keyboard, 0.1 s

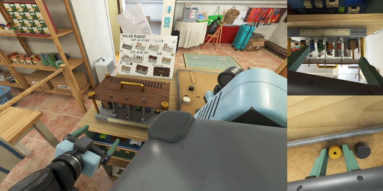R 336 450 400, 0 100 0, -99 0 13, 33. L -147 369 225, 21 45 87, -92 -20 33, 110. Base. Head -55 40. Camera 1324, 0 64 77, 100 0 0

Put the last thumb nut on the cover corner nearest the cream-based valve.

R> x7
